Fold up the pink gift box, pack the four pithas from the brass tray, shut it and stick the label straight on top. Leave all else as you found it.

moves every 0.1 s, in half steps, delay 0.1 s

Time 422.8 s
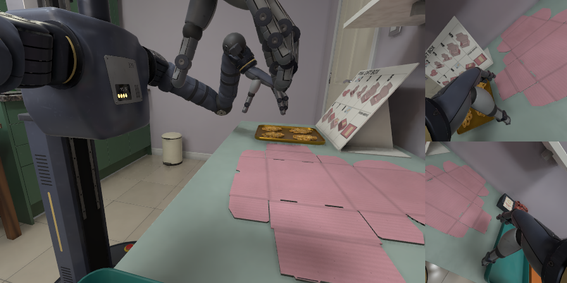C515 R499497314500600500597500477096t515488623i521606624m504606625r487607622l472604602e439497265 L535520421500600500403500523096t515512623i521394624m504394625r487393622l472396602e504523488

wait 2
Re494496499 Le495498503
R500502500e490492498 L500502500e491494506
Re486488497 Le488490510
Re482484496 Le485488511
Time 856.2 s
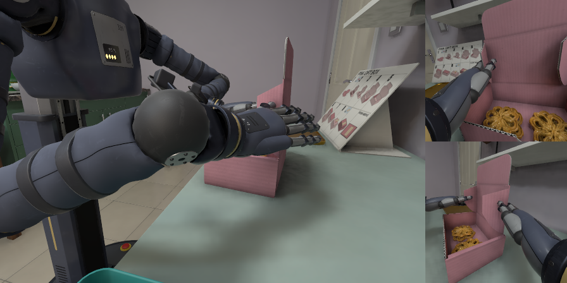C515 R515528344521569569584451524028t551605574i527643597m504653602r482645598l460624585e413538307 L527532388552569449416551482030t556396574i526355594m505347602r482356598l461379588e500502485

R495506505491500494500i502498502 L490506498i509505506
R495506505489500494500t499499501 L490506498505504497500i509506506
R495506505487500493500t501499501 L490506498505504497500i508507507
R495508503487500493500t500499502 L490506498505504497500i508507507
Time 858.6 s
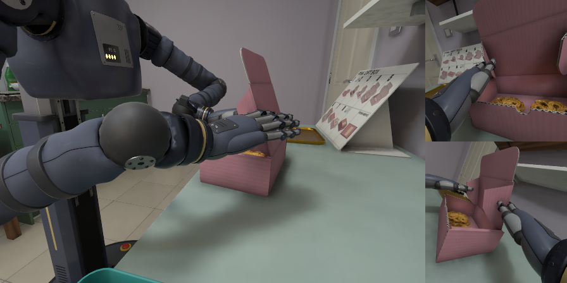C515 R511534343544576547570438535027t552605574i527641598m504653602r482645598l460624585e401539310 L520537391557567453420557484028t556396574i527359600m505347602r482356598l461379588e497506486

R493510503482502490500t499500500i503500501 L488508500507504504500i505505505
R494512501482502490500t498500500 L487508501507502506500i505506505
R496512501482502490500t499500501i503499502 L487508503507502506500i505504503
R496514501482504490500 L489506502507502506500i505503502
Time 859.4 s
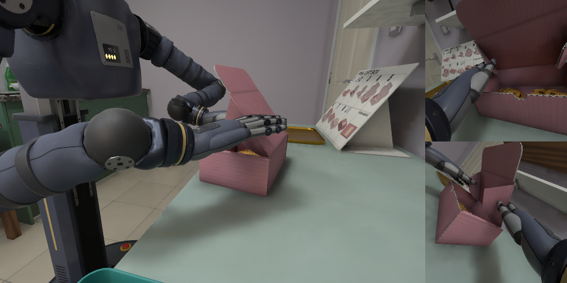C515 R509536342558576530562435544030t553605575i527646594m504653602r482645598l460624585e393540313 L515540393553574457416553488028t556396574i527361601m505347602r482356598l461379588e496507486

R498514500485504493500t497501500i502495506 L492504500505502505500i504500500
R500514500485504493500t498500500 L491504502505504505500i504500499
R500514502487502495500i502495506 L493502503503504505500i504499499
R500512502488502498500i502495506 L496502501i504499498
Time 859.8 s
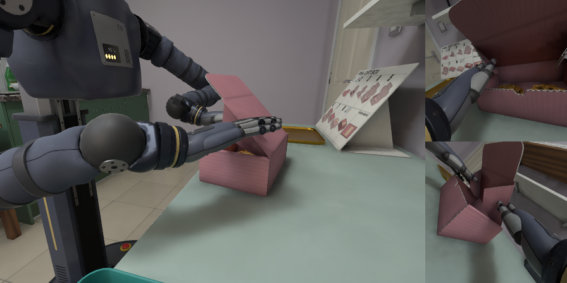C515 R509537341564574523559435548030t553604575i527645595m504653602r482645598l460624585e390539313 L513541394549577458414549489028t556396574i527360600m505347602r482356598l461379588e496507486

R500510500490502498500t500501500 L498502500502500500500i504498497
R502510500t501500500
Rt499501499i503496505 Li503497497
Rt498501499 Li503497497
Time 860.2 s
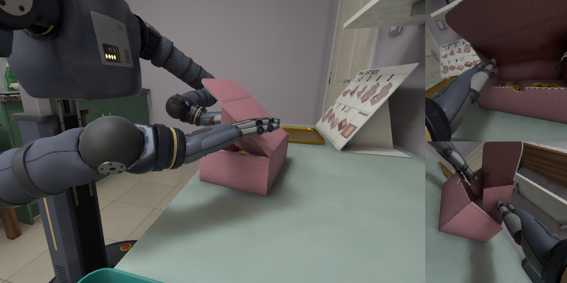C515 R509537341565573520558435549029t554604575i526644597m504653602r482645598l460624585e389539314 L513541394548578459413548489029t556396574i528359599m505347602r482356598l461379588e496508487

Rt496501500i503497503 Li503497497
Rt495502500i503495505 Ll500501500
R504510501 L502498498i503498497
R511510498t496502499i504496504 L509498496l500501500
R521510496t498501499 L516498493l499496495
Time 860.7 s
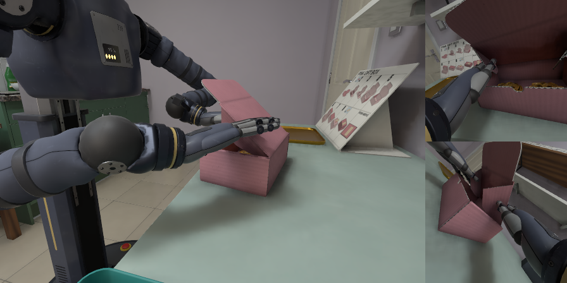C515 R509537341566573520557435549029t554604575i526643598m504653602r482645598l460624585e389539314 L513541394548578459413548489030t556396574i527357597m505347602r482356598l461381590e496508487

R530508492495498503500i505497502 L522500492
R533508490 L526500491i503499499
R535506491t496501500i504499499 L527500489502500498500
R534506493496500501500i503500498e535506501 L527500489502498500500i502500501
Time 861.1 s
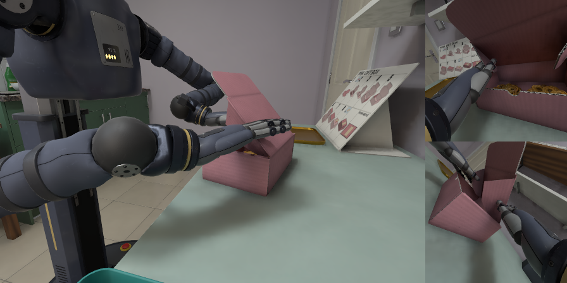C515 R514538339565573521557435551026t554605574i528639602m504653602r482645598l460624585e395540312 L518541393548577459413548489031t556396574i528354594m505347602r482356598l461380589e497507486

R532504492t497500501i502501496 L529502490i502502502
R533504490498500502500i501503495 L528502492i501501502
R533504490i501503494 L528502492500500498500
R531502490498498500500t499500501i500503494 L527500489500498500500i501502503l500498496
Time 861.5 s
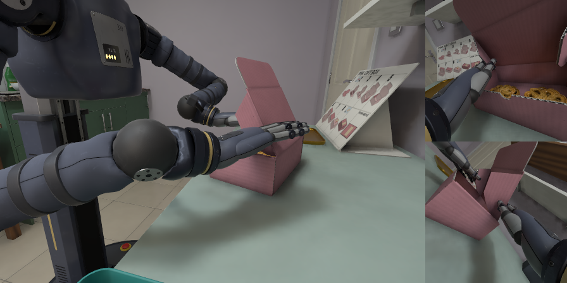C515 R520538337564574520557436551026t552605574i529639601m504653602r482645598l460624585e402540311 L524541391548578460413548488031t556396574i528355595m505347602r482356598l460379588e498506485

R531500490 L527500489l500497496
R531500490i500502497 L527500489i501503503l500497495
R531500490i500503497 L527500489i500504504l499497495
R532500492i499502499 L527500489500498500500l499498495
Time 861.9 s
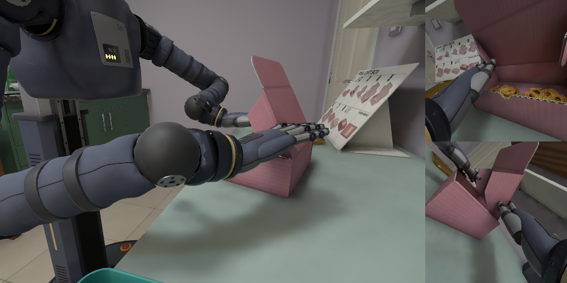C515 R527539335564574521556436552027t551605574i528642595m504653602r482645598l460624585e408540309 L529541388549578460413548487030t556396574i527356596m505347602r482356598l461378587e499505483

R532500492498498500500 L527500489i501501501l500501500
R530500492t500499501 L524500491i502500500
R526502491 L524500493i502500499l500499498
R521504496500500502500i500500501 L520500494i502500499l499497496
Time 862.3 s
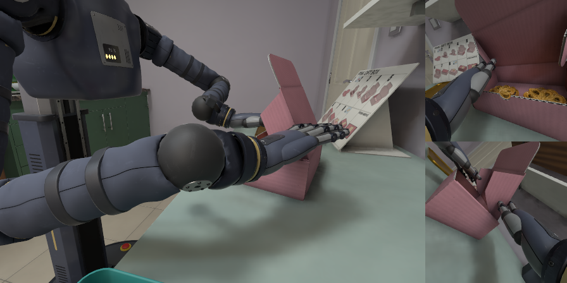C515 R534538333564573521555436553029t551605574i527644594m504653602r482645598l460624585e415539308 L535541386549578461413548486029t556396574i526357598m505347602r482356598l461380589e500504481

R515504497t500500501 L513500497500498498500l499497495
R509502498t500500501 L509500498l499497495
Li502499500l499497495
Rt499500500i501499502 Li502499500l499497495
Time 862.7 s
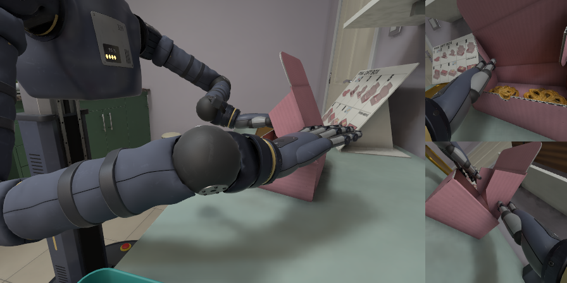C515 R537539332564574522556436553029t552605575i527645594m504653602r482645598l460624585e418538308 L538541385550577461414548485030t556396574i527357596m505347602r482356598l460379588e501504480

Li502500501l500498496
Ri501499502 Ll500500499
R502502500i501498503 Li502500500
R504502503500494500500
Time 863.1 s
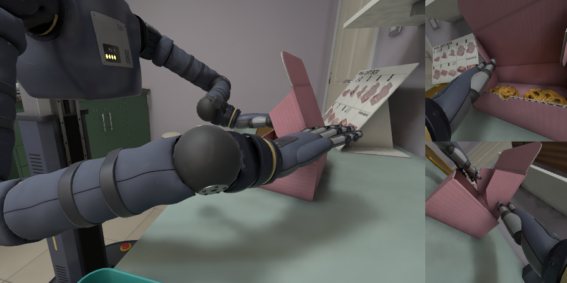C515 R537539332564574522556436553029t552605575i527644596m504653602r482645598l460624585e418538308 L538541385550577461414549485030t556396574i527356596m505347602r482356598l461379588e501504480

R504502503500488502500
R507502504498484502500
R509502504498478502500 Li502500499l499497496
R511504506499476504500
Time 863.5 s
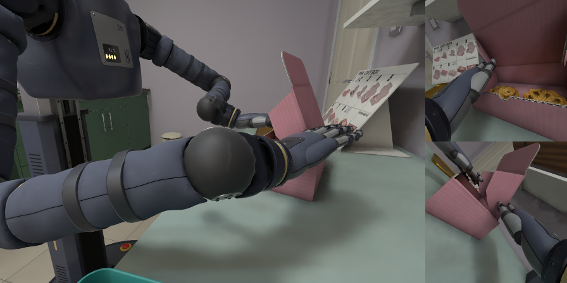C515 R538539333561574528550436558029t551605575i526643597m504653602r482645598l460624585e421537306 L538541385550577461414549485030t556396574i527356596m505347602r482356598l461380589e501504480

R511502506499474504500 Li502500500l500497495
R511502506500474502500t500501500i502499501 Li502501501l500497495
R513502507498474502500 Ll500497495
R513500507498476502500 Ll499497495
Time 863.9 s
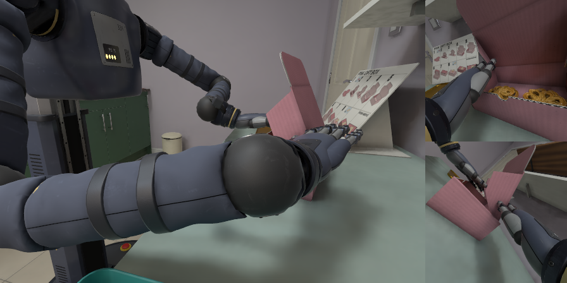C515 R540539334553575540539436566028t552605574i526643598m504653602r482645598l460624585e430533304 L539541385550577461414549485030t556396574i527356596m505347602r482356598l461378587e501504480

R513500507500476502500t499500500i502500500 L500500500502502500500i502501501l499498496
R509500506500482502500t498500500 L498502502504502501500l500500499
R505500505496488499500 L497502504505500503500e491514504
R502502502495494497500t500499500 L497500504507500504500e480530506
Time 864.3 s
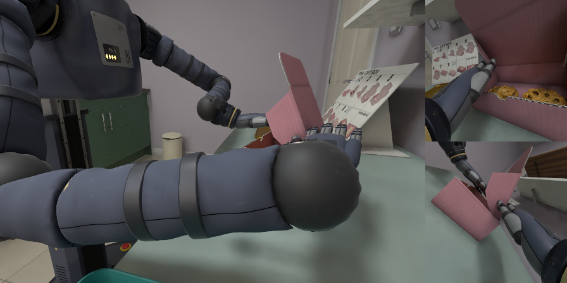C515 R542539335546575548529437572028t553605574i527643598m504653602r482645598l460624585e439529303 L538541386550578462414548486030t556396574i527356596m505347602r482356598l461378587e501504480

R502502502496498497500t498500500 L497502505509500504500l499498497e474536507
R500504502497500495500t498501500i502500500 L496502507511500504500e473536505
R500504502495500495500t499501500 L496502507511500504500i501502502l499498497e473534503
R500504502495500495500t498501500i502500500 L498502508511502504500e475532501
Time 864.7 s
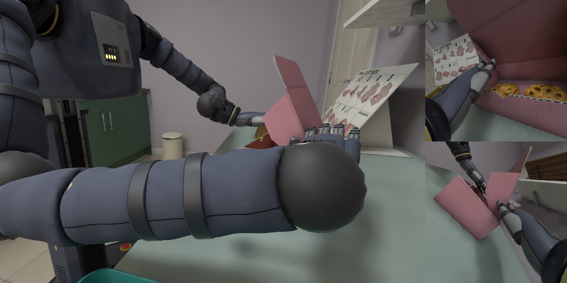C515 R542540335547575547526437573029t553605574i526644597m504653602r482645598l460624585e440529303 L538541387547582468412546489030t556396574i527357597m505347602r482356598l460379588e496511481

R500504502495500495500t497501501i503500500 L499502506512502502500e478528499
R500504502495502495500t497500501 L498504508510500502500i501501501e480524496
R500504502495500495500t499499501 L498504508510500502500i501500500e482520496
R500504502495500495500i503499500 L496504507512500502500e487516495
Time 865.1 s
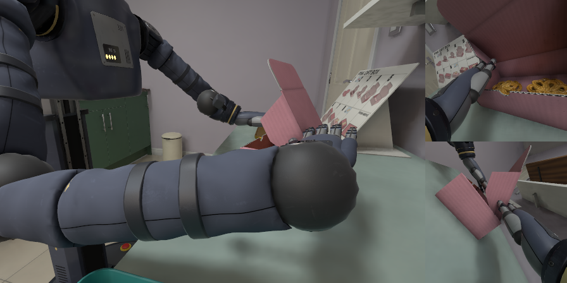C515 R542540335550574545524438575028t552606574i526645596m504653602r482645598l460624585e439530304 L537542389545586474411545493029t556396574i527358598m505347602r482356598l460379588e491517481

R500504502495500495500t498500501 L497504505510500502500e489512496
R500504500495500495500i504498502 L499502504508500502500i501499500
Ri504498502 Le495508497
Rt497501501 L500500502
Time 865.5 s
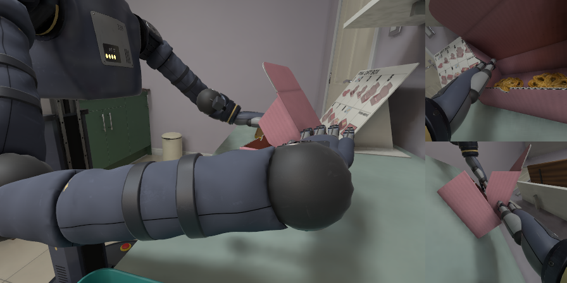C515 R542540335552573543522439576029t552605574i526645595m504653602r482645598l460624585e438530304 L537543391544588480410544495030t556396574i527357597m505347602r482356598l460379588e489520480

Ri504498503 L498500500502500500500i500502502
R500502502t498500501i504498503 Li500503503
Rt500499501i504497503
Ri504497504 L500500500i500499498
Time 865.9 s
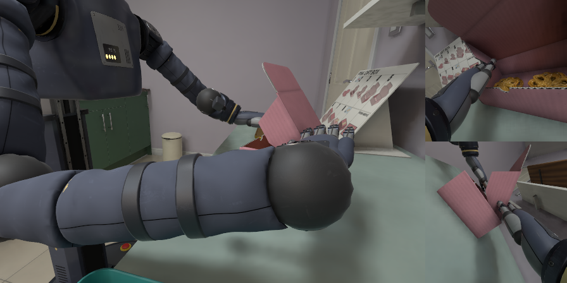C515 R542540335552573544522439576029t552605575i526645595m504653602r482645598l460624585e438530304 L536543391544588481410544496028t556396574i527359600m505347602r482356598l460379588e488521480

Ri504496504
Rt500499500 Li500497496
Ri505498502 Li501497496
R500504500496500497500t499500500i505497503
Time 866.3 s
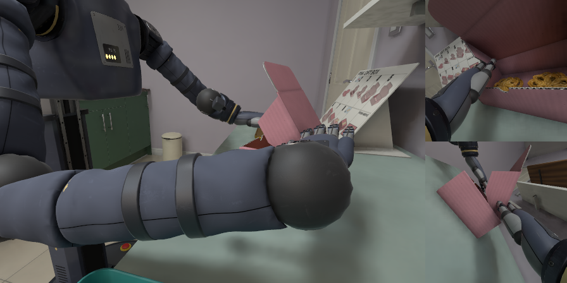C515 R542540335552573544522439576029t553604575i526644597m504653602r482645598l460624585e438530304 L536543391544588481410544496029t556396574i526358598m505347602r482356598l460379588e488521480

R500504500495498497500t501500500 Li501497497
R500502500493496496500t497501500
R500502500491496496500t501500500 Li501499499
R500504500489494496500t500501500 L498500508500502500500
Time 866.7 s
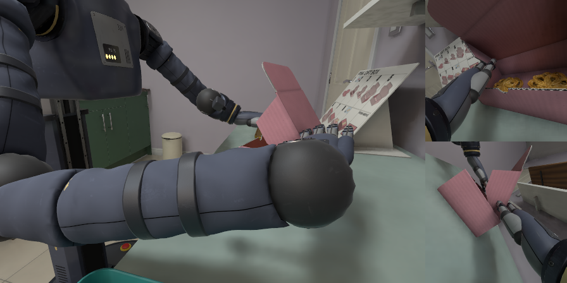C515 R542540335553573543520440578029t553604574i526644596m504653602r482645598l460624585e438530304 L536543391544588481410544496031t556396574i527355595m505347602r482356598l460379588e488521480

R500504500489494496500i505496504 L492500519500504498500i500501501
R500502500489494496500t497501500 L486498536501506496500
R500500500489494496500i503497503 L479498551499508496500i500501501
R500498498489496496500i502498502 L479496563499512496500
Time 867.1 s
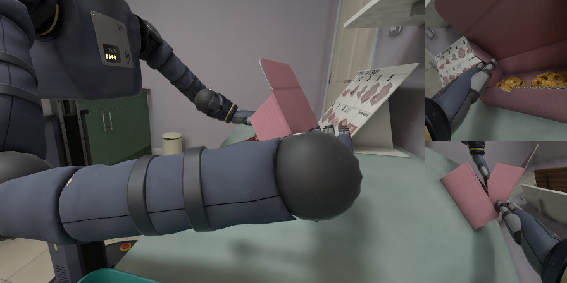C515 R542540335554574540515445582028t554605574i528642598m504653602r482645598l460624585e439529303 L534542396545587479411546499030t556396574i527356595m505347602r482356598l460379588e486520485

R500498500490496498500i502498502 L484494566499516494500i501501501
R500500500492496498500 L495492566501518494500
R500502500494498499500 L503488566501520494500i500500501
R500502500494498499500t499500501i503498502 L507486565499522494500
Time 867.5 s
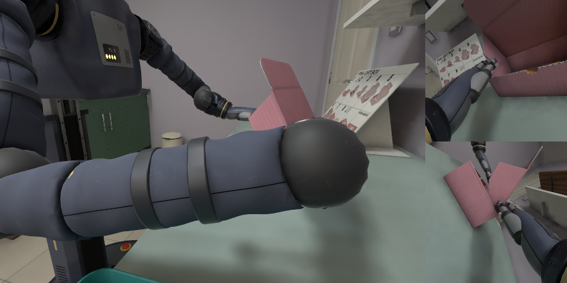C515 R542539334554576537512449585028t552605574i527642598m504653602r482645598l460624585e440528302 L532541410546585474414549510030t556396574i527357596m505347602r482356598l460379588e480511504

Rt498501501 L507486565497524493500
Rt499500501i503499502 L508482561497524493500
Rt502499500 L508478553499524494500
Rt504498500i503499501 L508472540499528496500
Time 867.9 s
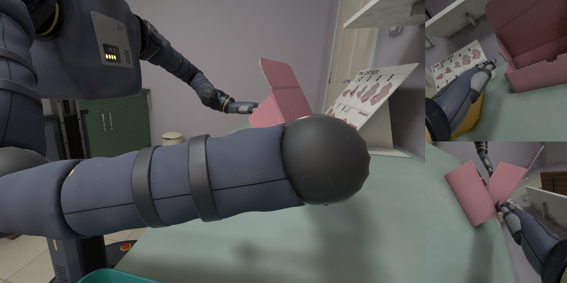C515 R542539334554576537511450586028t552605575i527643598m504653602r482645598l460624585e440527301 L534537424545582465419554524030t556396574i527356597m505347602r482356598l460379588e471494521

Rt502499500i503500500 L510464529498532498500
Rt503499500 L512458523498534498500
Rt501500500 L512458521498534500500
Ri501499501 L512458519498532500500
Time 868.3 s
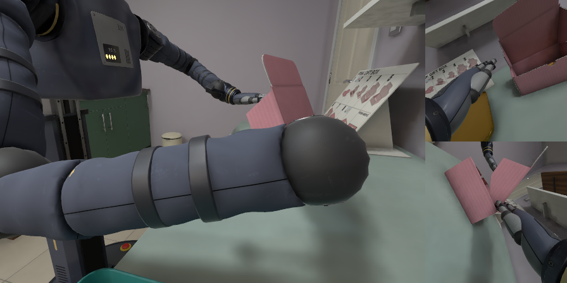C515 R542540334554576536511451586030t556603575i529644597m504653602r482645598l460624585e440527301 L536529430537581455429556542030t556396574i527356597m505347602r482356598l460379587e465480528

L515458517498532498500
Ri500499500 L515458517498534500500
Rt501500500 L514458519498534500500l500500499
Ri499500499 L507454514502530502500e500494500
